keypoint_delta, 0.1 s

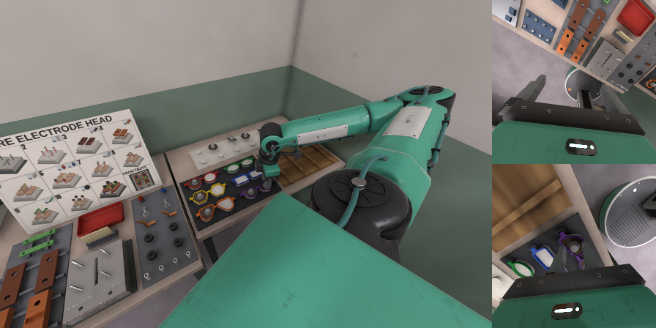R 78 539 434, 1 100 0, 18 0 -98, 32. L -484 287 6, 0 100 0, 65 0 76, 110. Base. Head -49 45. Camera 578, 0 71 70, 100 0 0

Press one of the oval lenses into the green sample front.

R503476519497500504502500496 L500500500500500500500500500 B500500500
